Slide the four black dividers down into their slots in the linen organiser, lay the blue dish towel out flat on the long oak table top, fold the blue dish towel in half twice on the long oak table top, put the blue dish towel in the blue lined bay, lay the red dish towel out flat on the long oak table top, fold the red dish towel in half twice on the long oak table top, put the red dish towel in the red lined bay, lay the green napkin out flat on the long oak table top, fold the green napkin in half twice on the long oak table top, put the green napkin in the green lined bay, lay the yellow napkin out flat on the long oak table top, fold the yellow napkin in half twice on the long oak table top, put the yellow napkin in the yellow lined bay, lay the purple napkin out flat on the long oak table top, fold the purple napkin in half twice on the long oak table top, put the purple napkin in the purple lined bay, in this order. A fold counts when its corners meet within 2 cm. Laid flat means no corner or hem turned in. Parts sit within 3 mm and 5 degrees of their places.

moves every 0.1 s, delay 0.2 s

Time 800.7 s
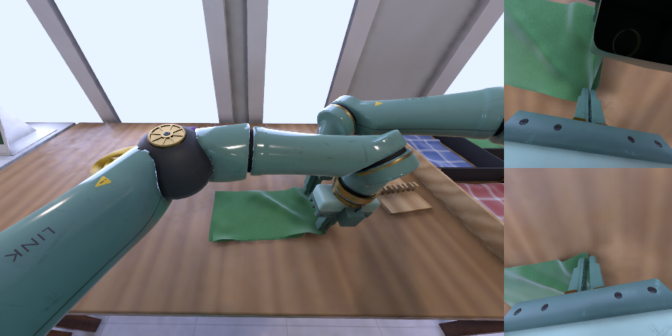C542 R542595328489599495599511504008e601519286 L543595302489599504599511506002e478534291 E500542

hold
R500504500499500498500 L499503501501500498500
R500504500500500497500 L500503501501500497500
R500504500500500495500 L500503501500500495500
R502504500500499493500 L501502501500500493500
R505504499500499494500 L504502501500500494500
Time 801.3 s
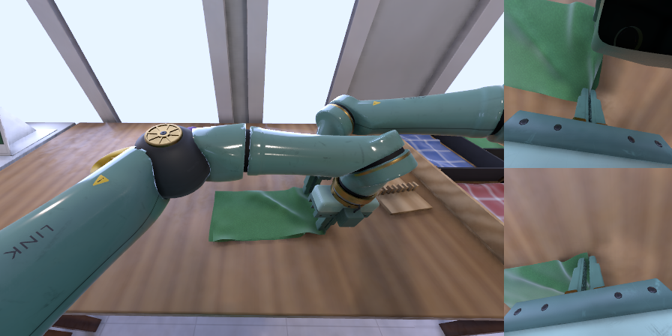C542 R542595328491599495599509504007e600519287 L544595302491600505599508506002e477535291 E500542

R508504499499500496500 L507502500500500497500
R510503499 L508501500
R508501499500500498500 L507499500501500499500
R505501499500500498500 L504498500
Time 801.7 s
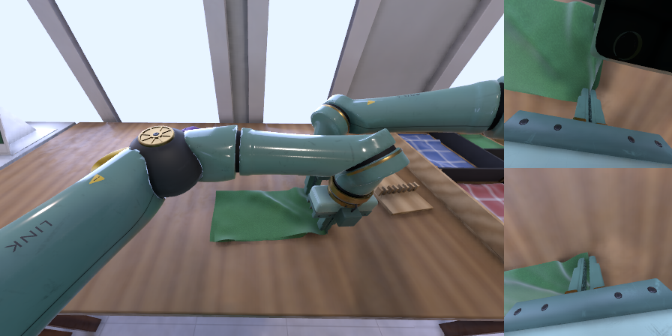C542 R544594328498600495600502505007e598517287 L545595302498600505600501506002e474536293 E500542

R502500500 L502498500500500499500
L500498500
R501501500500500499490
hold
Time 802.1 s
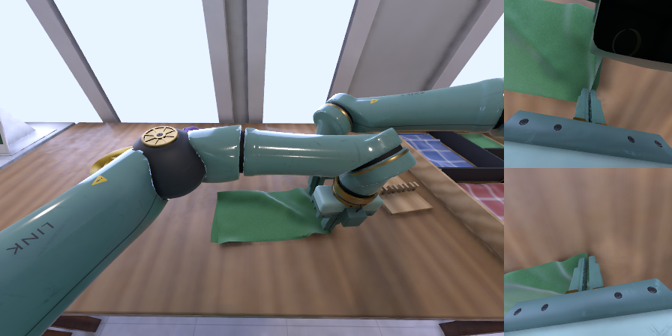C542 R545594328499600495600501505006e598516287 L547594302499600505600500506002e475536292 E500542

hold
R502504499
hold
hold
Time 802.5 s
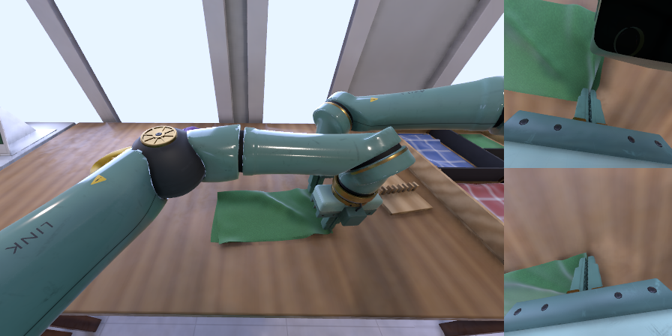C542 R545593328500600495600501505004e598516287 L547594302500600505600500506002e475536292 E500542

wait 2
R501503499499500500540 L500499499500500500540
R500503499499500500540 L499498499500500501540
R499501499500500501537 L498497500500500501540
R497495500 L497495500500500501511
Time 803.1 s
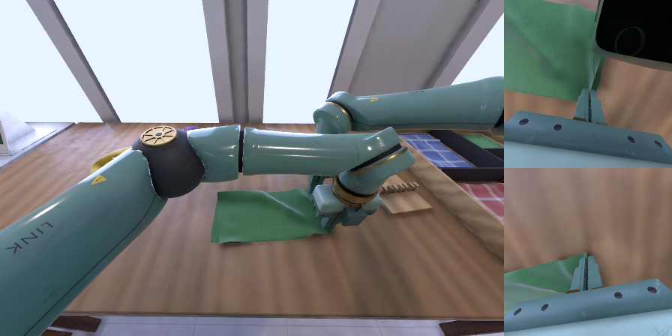C542 R545593328499600495600501505009e598516287 L547594302500600505600500506005e475536292 E500542

R497493499500501501500 L497494500500500501500
R498493499 L498494500500500501500
R499494500500500501500 L499495500500500501500
R499494500 L499495499500500501500
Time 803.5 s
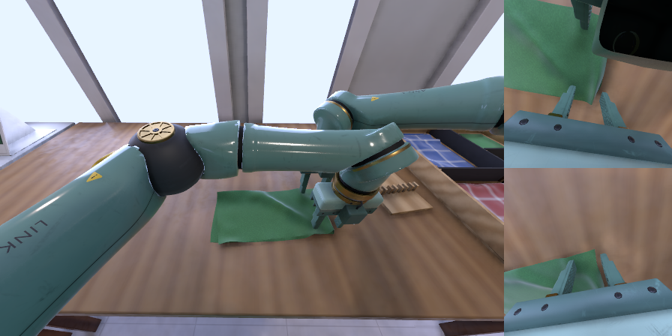C542 R544593328498600494600502505046e598516286 L546592302498600505600502506046e475534292 E500542

R500495499500500501500 L499496499500500501500
R500497500 L499497500
L500498500
hold
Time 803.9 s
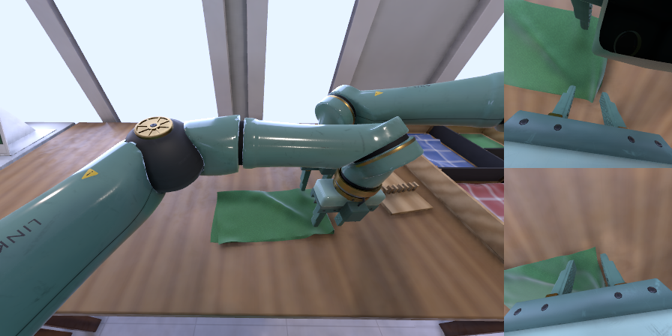C542 R544590328497600494600504505046e599515286 L545590302496600505600503506046e475533291 E500542

hold
R499498499500500500460 L495496498500501500500
R498496498501500500460 L489491498499502499500e486499506
R497493498501500499460 L479486498498503497500e474498511
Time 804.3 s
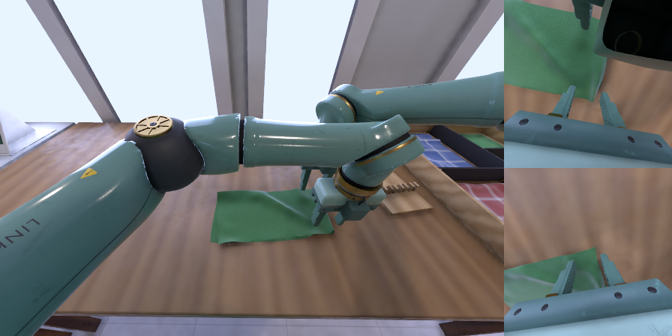C542 R544590328496600494600504505046e599515286 L545590302496600505600503506046e475532291 E500542

R497490498501500498500 L470484497497504497500e464496513
R496490498502500498500 L462488497498504498500
R495490497 L457494497498503499500
R495492495501500499500 L454498497
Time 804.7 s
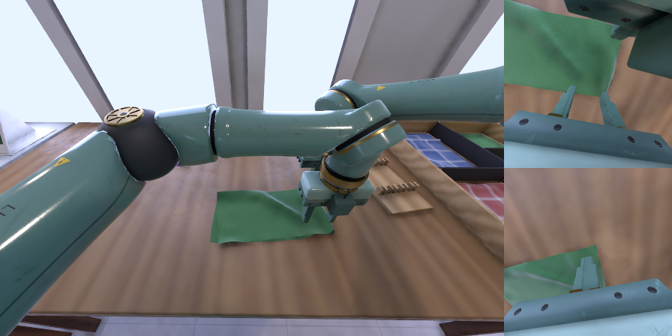C542 R543587327498600495600502505000e598513285 L537584301500600503600500501046e465531295 E500542

R494494494501500499500 L453499496499501500500
R493496493 L454500496499502500500
R493497492501500500500 L455500497499502500500e454505498
R492499492 L455500496499501500500
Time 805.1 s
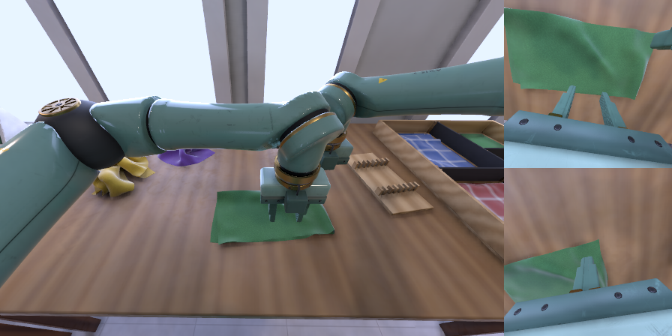C542 R541584326499600498600501505000e597511285 L517582300502600501600498498046e444530299 E500542

R492499491 L455501495499501499500
R493500491 L457508495
R494499493501500500500 L462513497
R495499494 L473513498
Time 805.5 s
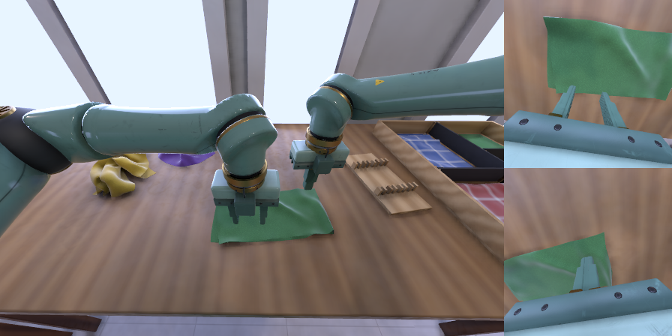C542 R538584323499600499600501505000e597510285 L498583299504600501600496496046e424532297 E500542

R497499496 L484509499
R499500498 L493505499
hold
hold
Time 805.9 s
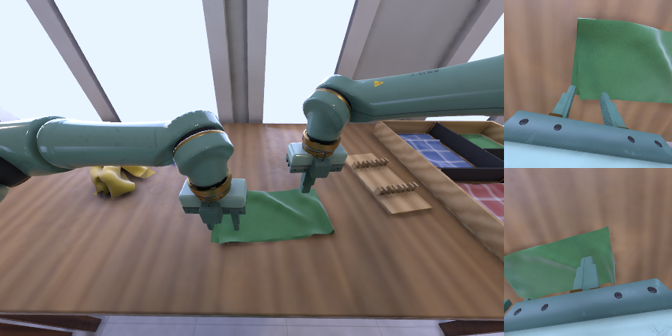C542 R536584320500600500600500505000e596510285 L486588298504600500600496495046e412535293 E500542

hold
L499501498
L497504497500499500500
L495507496500498500500
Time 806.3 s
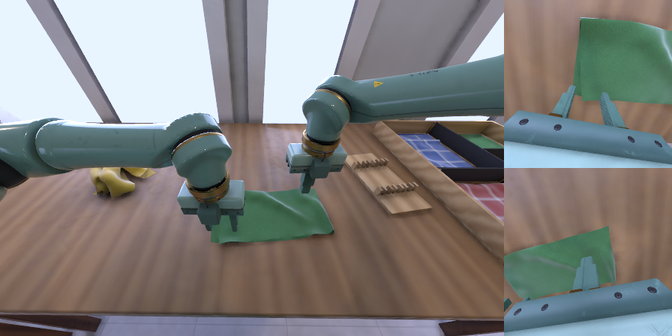C542 R535584320499600500600501505000e596510285 L485589298503600500600497495046e411535293 E500542

L494509495500497499500
L496510495500497499500
L497510497
R500499499 L498508498500499500500
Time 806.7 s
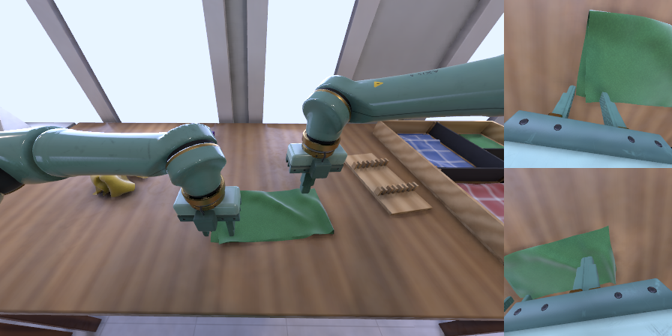C542 R535584320499600500600501505000e596510285 L483592296504600500600496499046e409537292 E500542

L499506499
hold
hold
hold
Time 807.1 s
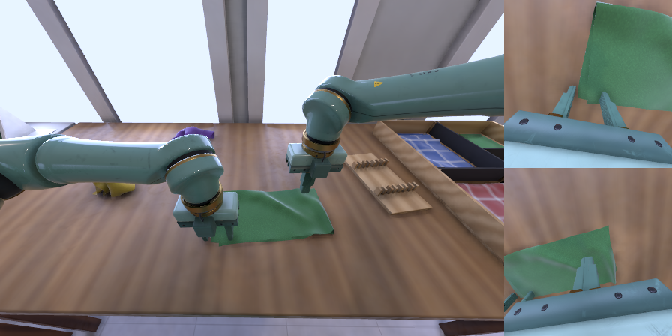C542 R535584320499600500600501505000e596510285 L482595296504600500600496500046e408540292 E500542

L500501499500500500497
hold
L500501499500500500497
hold
L499501500500500500497
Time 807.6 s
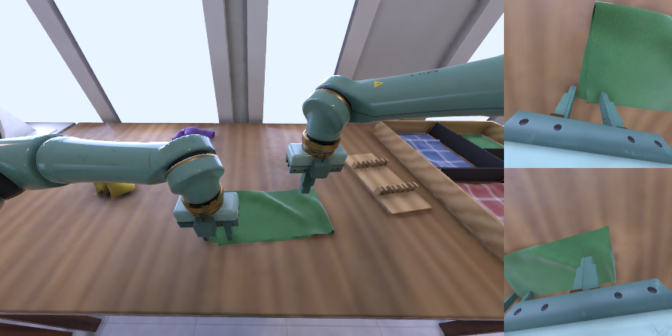C542 R535584320499600500600501505000e596510285 L482595296504600500600496500043e408539292 E500542

hold
L498501500500500500497
hold
L498501499500500500497
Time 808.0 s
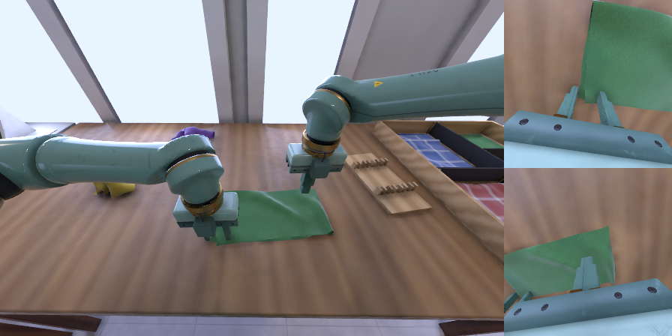C542 R535584320499600500600501505000e596510285 L482595296504600500600496500037e408540292 E500542

L498501499
L498501499500500500497
L498501499
L498501499500500500497
